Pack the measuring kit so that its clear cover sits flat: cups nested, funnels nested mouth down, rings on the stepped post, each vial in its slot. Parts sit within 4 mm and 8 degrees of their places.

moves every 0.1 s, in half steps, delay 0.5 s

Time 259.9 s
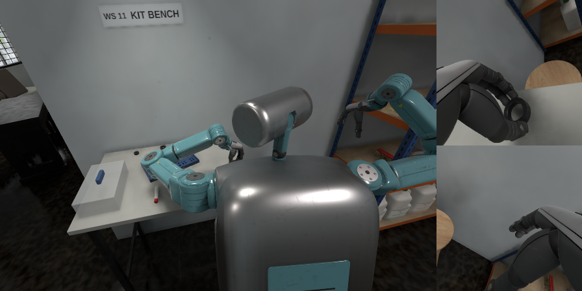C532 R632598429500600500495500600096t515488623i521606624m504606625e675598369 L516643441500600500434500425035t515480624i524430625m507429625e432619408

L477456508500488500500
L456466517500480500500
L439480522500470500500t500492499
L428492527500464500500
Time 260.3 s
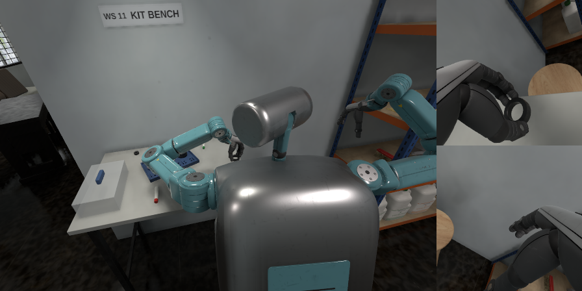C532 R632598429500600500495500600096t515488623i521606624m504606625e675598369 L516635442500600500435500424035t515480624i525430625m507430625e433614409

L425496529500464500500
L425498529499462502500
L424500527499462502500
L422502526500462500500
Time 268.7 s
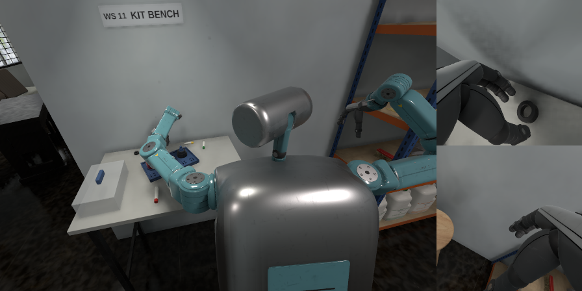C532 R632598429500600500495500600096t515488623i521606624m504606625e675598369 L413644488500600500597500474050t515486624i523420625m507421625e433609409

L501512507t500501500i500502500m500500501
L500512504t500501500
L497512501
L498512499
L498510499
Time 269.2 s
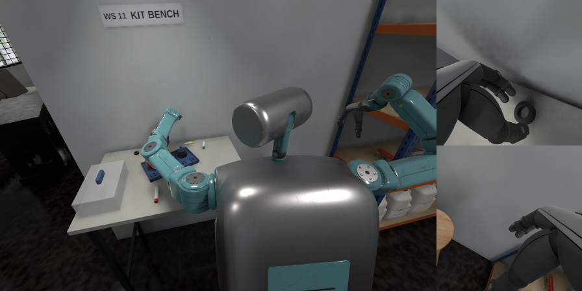C532 R632598429500600500495500600096t515488623i521606624m504606625e675598369 L413645490500600500597500474046t515483624i524421625m507422625e434610411

L500510500
hold
hold
Lt500498500i500502500m500503499
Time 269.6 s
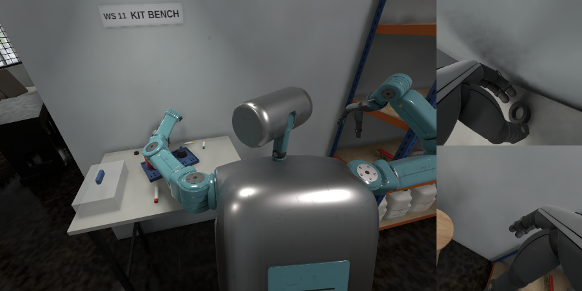C532 R632598429500600500495500600096t515488623i521606624m504606625e675598369 L412648490500600500597500474045t515483624i524423625m507423626e434611411

Lt500496500i500504500m500506499
Lt500496500i500504500m500505500
Lt500496500i500504500m500504500
Lt500496500i500504500m500504500
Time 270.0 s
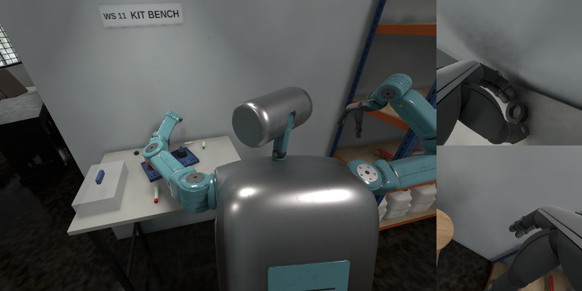C532 R632598429500600500495500600096t515488623i521606624m504606625e675598369 L412650490500600500597500474045t515483624i524423625m507423626e434612411

Li500504500m500505500
Lt500496500i500504500m500504500
Lt500496500i500504500m500504500
Lt500501500i500504500m500499500
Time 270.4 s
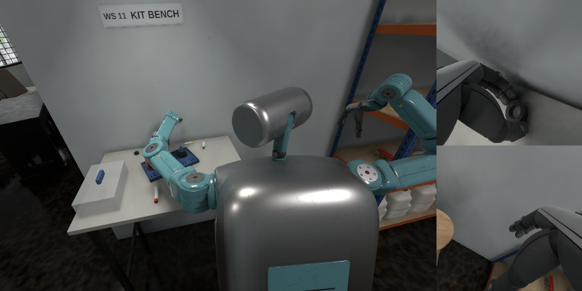C532 R632598429500600500495500600096t515488623i521606624m504606625e675598369 L412650490500600500597500474036t515479624i524427625m507428625e434612411

Lt500498500i499500500m500501500
Lt500493499i500501500m500503499
Lt501493499
Lt501493499i500503499
L500498500m500504499
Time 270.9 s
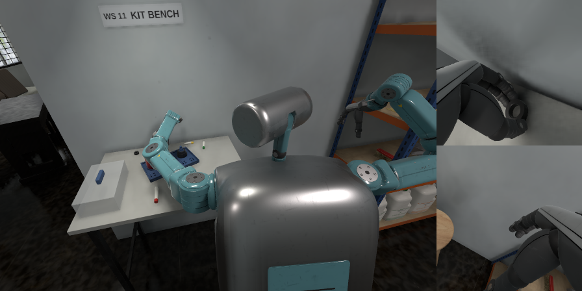C532 R632598429500600500495500600096t515488623i521606624m504606625e675598369 L412650490500600500597500474029t515477624i524432625m507432625e434611411

L501490498t500494499
L500480496
L500472496t500493499
L500468496
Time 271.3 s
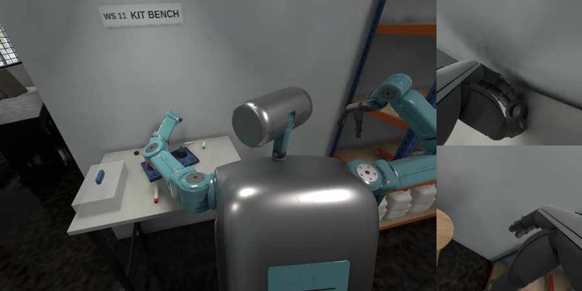C532 R632598429500600500495500600096t515488623i521606624m504606625e675598369 L412650490500600500597500474029t515476624i524432626m507432625e434611411

L502464496
L502462496
L502464494i500503500
L502464494e496478498
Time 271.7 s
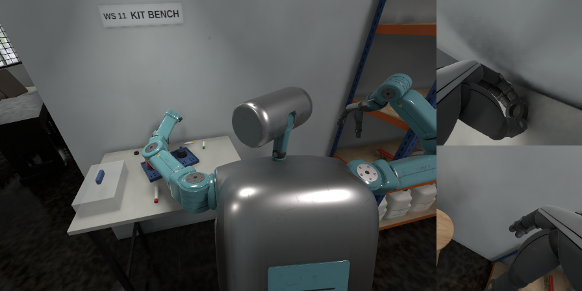C532 R632598429500600500495500600096t515488623i521606624m504606625e675598369 L412647490500600501597500474028t515476625i524432625m507433625e434610410

L506460492500502500500t500492498
L513456490500506500500
L525460482500516500500i499504499m499505499
L535468473500524500500
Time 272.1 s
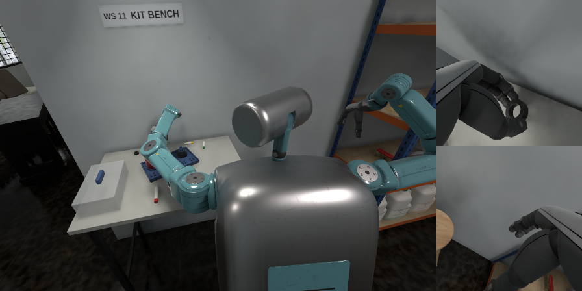C532 R632598429500600500495500600096t515488623i521606624m504606625e675598369 L413639489500600501597500474028t515476625i524432625m507433625e433607410

L544484468498530499500
L552494468498536499500
L557500467498538499500
L555500467501538498500
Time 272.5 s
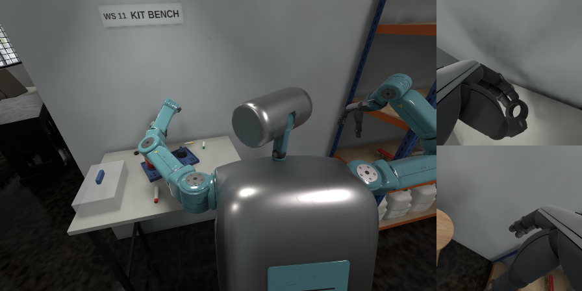C532 R632598429500600500495500600096t515488623i521606624m504606625e675598369 L415630487500600501596500470028t515475624i524432626m507432625e431603408

L552500468499538497500e474504468
L552500468499538497500
L553500466498536499500
L552504468498536499500
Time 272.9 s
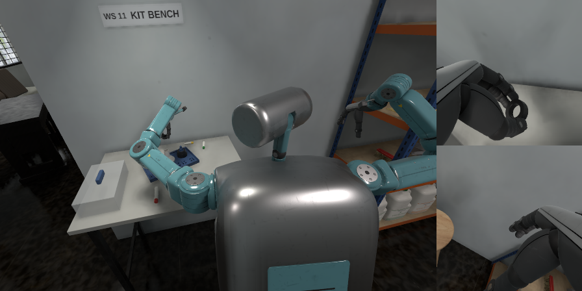C532 R632598429500600500495500600096t515488623i521606624m504606625e675598369 L425627480500600501586501449028t515476624i524432625m506433626e424606401

L543512475499530497500
L533518479499522497500
L519524486501514498500
L507524494500506500500
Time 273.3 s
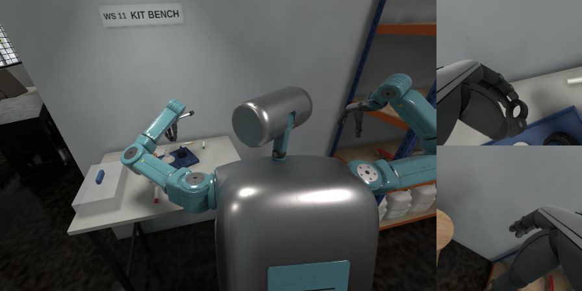C532 R632598429500600500494500600096t515488623i521606624m504606625e675598369 L436627473500600501568501427028t515476624i524433625m506433626e419607395

L498520499
L497516501
L500510500
hold
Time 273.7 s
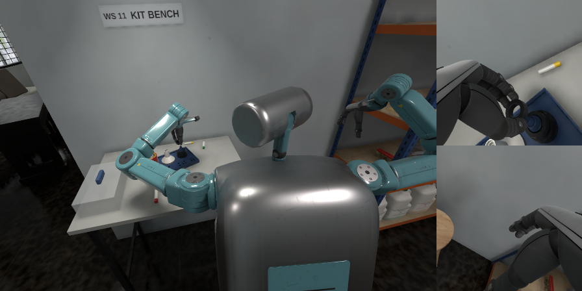C532 R632598429500600500495500600096t515488623i521606624m504606625e675598369 L445630468501600500553500415028t515475624i524433625m506433626e416609391

hold
hold
L501502498
hold
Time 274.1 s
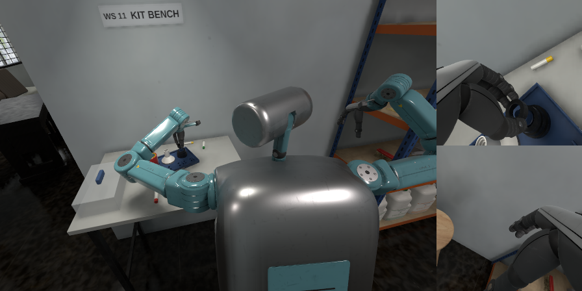C532 R632598429500600500495500600096t515488623i521606624m504606625e675598369 L445634467501600500551500414028t515475624i524433625m506433626e416610390

L499504497
L500504496502500501500
hold
hold
hold
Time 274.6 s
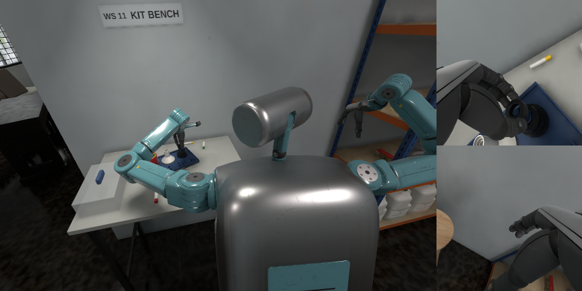C532 R632598429500600500495500600096t515488623i521606624m504606625e675598369 L445634467501600500552500414028t515475624i524433625m506433626e416610390

L500502500
hold
L501506498
L501508498
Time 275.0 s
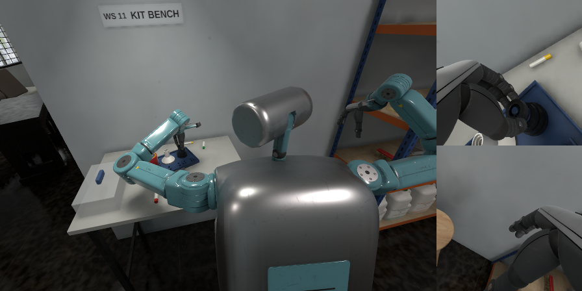C532 R632598429500600500495500600096t515488623i521606624m504606625e675598369 L445635467500600501551501414028t515475624i524433625m506433626e415610389

L500508500
L500508500
L500508500
L500508500
L500506500
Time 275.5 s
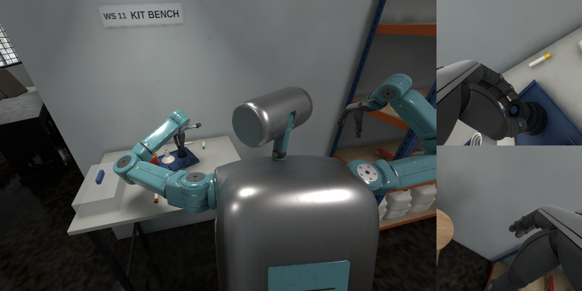C532 R632598429500600500495500600096t515488623i521606624m504606625e675598369 L445636466500600501551501414027t515475624i524433625m506433626e415611389

L500504500
hold
hold
hold
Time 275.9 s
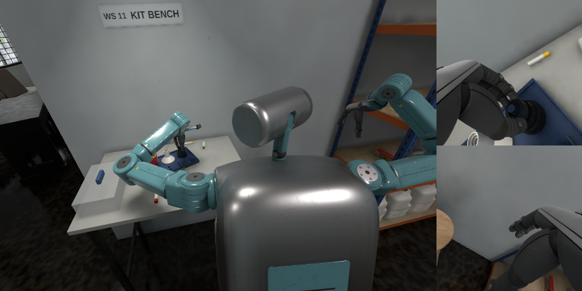C532 R632598429500600500495500600096t515488623i521606624m504606625e675598369 L445637466500600501552501414027t515475624i524433625m506433626e415611389

Lt500496499i500502499m500502499
Lt500501500i500501500m500501500
Li500499500m500499500
Lt500501500i500498500m500498500
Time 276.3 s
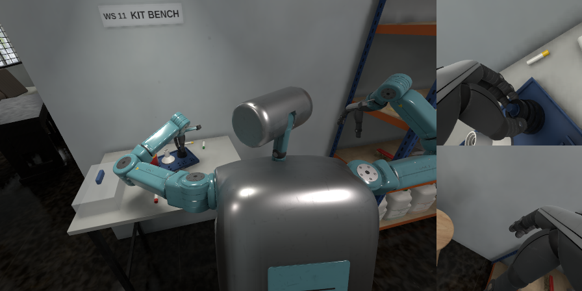C532 R632598429500600500495500600096t515488623i521606624m504606625e675598369 L445638466500600501552501414027t515475624i524433625m506433626e415612389

Lt500502500i500497500m500497500
Lt500503500i500497500m500497500
Lt500506500i500494500m500493500
Lt500504500
hold
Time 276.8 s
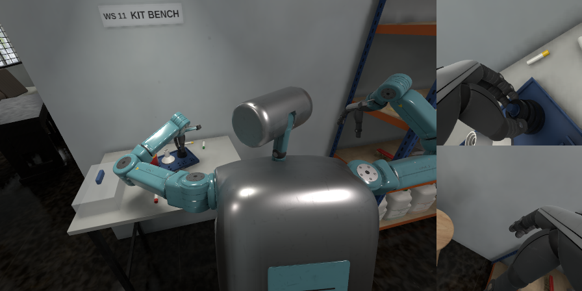C532 R632598429500600500495500600096t515488623i521606624m504606625e675598369 L445638466500600501552501414030t515477624i524432625m506432626e415612389

hold
hold
hold
L500490500
